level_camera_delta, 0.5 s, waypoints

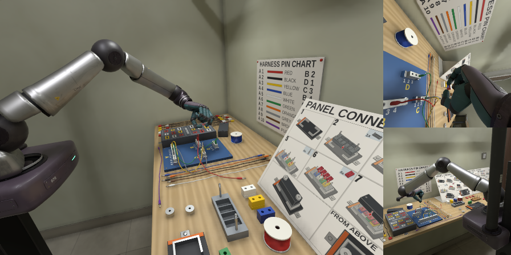R 19 278 718, 4 78 -63, 92 -26 -28, 5, tips 17 33 107, 18 61 108, 6 44 74, -10 40 66, -22 39 60. Base. Camera 405, -4 35 94, 99 12 0

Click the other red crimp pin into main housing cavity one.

R541512399538554463501t500500500i500500500m500500500l500500500 B500500500
